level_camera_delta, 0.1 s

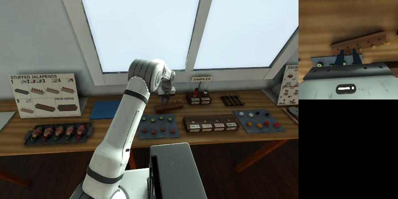R 113 674 653, 0 100 0, 100 0 7, 26. Base. Head -96 45. Camera 1573, 0 71 71, 100 0 0

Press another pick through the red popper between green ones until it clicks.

R500508500500500500500 B500500500
